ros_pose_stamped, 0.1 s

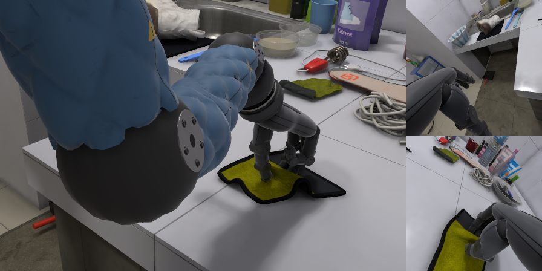R 320 -550 18, 0 0 -100, 40 -92 0, 21, tips 16 26 123, 25 64 125, 6 62 124, -13 40 67. L 361 -41 186, 0 0 -100, -100 0 0, 96, tips 17 13 122, 29 -106 123, 6 -107 125, -18 -107 121. Camera -282 -376 409, 87 -8 -48, -7 -100 4
right_pose: {position: {x: 0.3202, y: -0.5499, z: 0.0180}, orientation: {x: 0.979, y: 0.205, z: 0.000, w: 0.001}}
right_gripper: {position: 0.0209}
right_thumb: {thumb_x: 0.0162, thumb_y: 0.0256, thumb_z: 0.1235}
right_index: {index_x: 0.0250, index_y: 0.0635, index_z: 0.1246}
right_middle: {middle_x: 0.0056, middle_y: 0.0624, middle_z: 0.1242}
right_ring: {ring_x: -0.0131, ring_y: 0.0401, ring_z: 0.0666}
left_pose: {position: {x: 0.3606, y: -0.0412, z: 0.1860}, orientation: {x: 0.707, y: -0.707, z: 0.002, w: 0.000}}
left_gripper: {position: 0.0960}
left_thumb: {thumb_x: 0.0169, thumb_y: 0.0126, thumb_z: 0.1220}
left_index: {index_x: 0.0291, index_y: -0.1060, index_z: 0.1235}
left_middle: {middle_x: 0.0056, middle_y: -0.1069, middle_z: 0.1246}
left_ring: {ring_x: -0.0180, ring_y: -0.1070, ring_z: 0.1210}

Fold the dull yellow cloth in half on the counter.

right_pose: {position: {x: 0.3192, y: -0.5500, z: 0.0153}, orientation: {x: 0.979, y: 0.205, z: -0.001, w: 0.002}}
right_gripper: {position: 0.0118}
right_thumb: {thumb_x: 0.0171, thumb_y: 0.0301, thumb_z: 0.1233}
right_index: {index_x: 0.0250, index_y: 0.0585, index_z: 0.1246}
right_middle: {middle_x: 0.0056, middle_y: 0.0584, middle_z: 0.1242}
right_ring: {ring_x: -0.0131, ring_y: 0.0402, ring_z: 0.0667}
left_pose: {position: {x: 0.3606, y: -0.0412, z: 0.1861}, orientation: {x: 0.707, y: -0.707, z: 0.001, w: 0.000}}
